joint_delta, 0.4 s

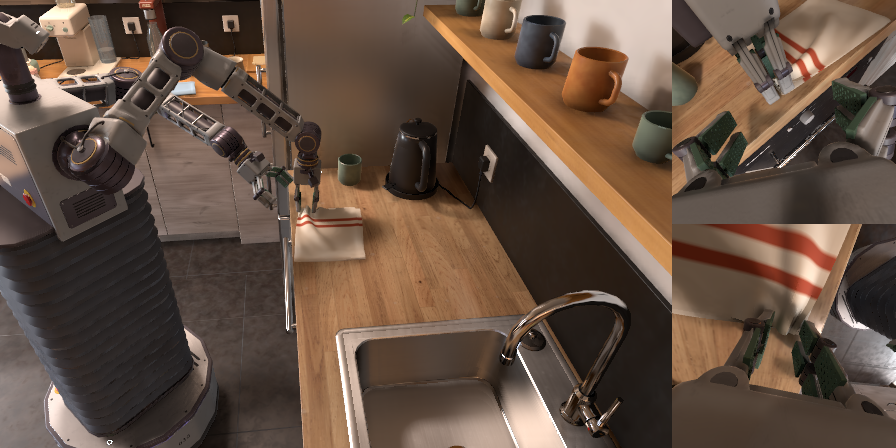R joints 121 -17 141 97 56 54 88, 555 -412 25, -4 4 -100, -62 78 5, 36. L joints 84 -1 -104 81 67 -26 24, 519 -338 50, 22 -75 -62, -96 -29 0, 112. Torso joints 386. Camera -359 -1255 898, 62 49 -61, 63 -78 1

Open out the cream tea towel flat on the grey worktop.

R516493490505493518503501 L500500500500500500500500
